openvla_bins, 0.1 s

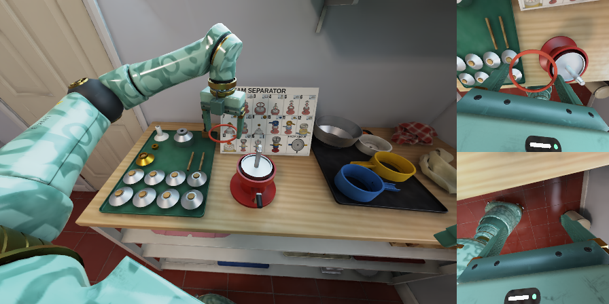R 441 152 264, 0 73 68, 100 1 -2, 110. L -15 -67 472, 0 73 69, 93 25 -27, 92. Base. Head 23 43. Camera 508, 0 -73 -68

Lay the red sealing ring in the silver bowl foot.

128 128 128 128 128 128 255 149 134 121 128 126 125 204 128 128 128 128 128
